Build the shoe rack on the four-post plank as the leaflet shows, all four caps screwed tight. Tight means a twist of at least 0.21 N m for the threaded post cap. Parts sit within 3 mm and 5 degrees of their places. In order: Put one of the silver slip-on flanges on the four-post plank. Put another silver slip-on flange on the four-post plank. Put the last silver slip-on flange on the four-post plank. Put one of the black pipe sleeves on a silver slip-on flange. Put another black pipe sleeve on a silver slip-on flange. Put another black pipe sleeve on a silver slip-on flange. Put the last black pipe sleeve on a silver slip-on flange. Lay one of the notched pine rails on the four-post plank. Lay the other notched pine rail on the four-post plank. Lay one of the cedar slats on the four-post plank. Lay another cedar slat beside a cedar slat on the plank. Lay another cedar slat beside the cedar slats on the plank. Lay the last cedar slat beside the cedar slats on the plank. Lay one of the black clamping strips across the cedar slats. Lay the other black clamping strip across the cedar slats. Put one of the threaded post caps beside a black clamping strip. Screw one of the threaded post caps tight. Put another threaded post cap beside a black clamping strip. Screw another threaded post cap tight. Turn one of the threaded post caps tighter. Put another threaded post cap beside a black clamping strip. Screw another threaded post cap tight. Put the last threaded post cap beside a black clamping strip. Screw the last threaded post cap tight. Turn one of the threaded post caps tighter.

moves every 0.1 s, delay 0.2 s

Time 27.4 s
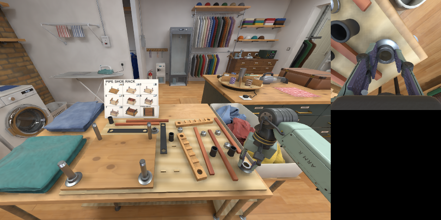C532 R586615321500600500576500435033e580575233

R454477516
R450482519
R449485520
R451488520
R455490519
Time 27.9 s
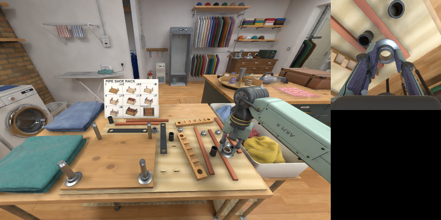C532 R562600330501600500576499435033e577558241

R466492514
R476494509
R488496504
hold
hold
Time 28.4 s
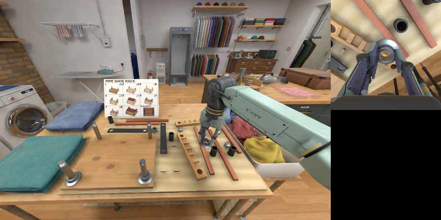C532 R543596338500600500576500435033e574553254

hold
hold
R500500500
R495499502
R487496505
R474492509
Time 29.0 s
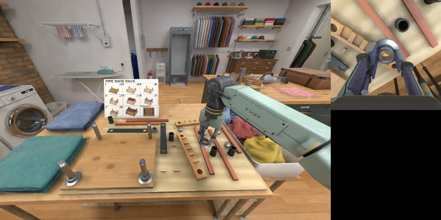C532 R543596338500600500576500435033e574553255

R461488514e493498530
R453487518e489498538
R450487520e484494540
R449486520e482498543
R448485519e479499544
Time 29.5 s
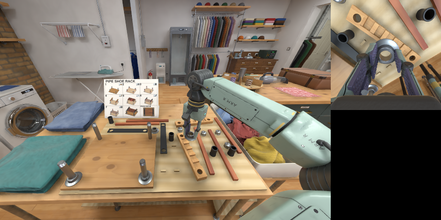C532 R524591345500600500576499435033e570551267

R448487519
R447487520
R448487520
R451488519
R455491517
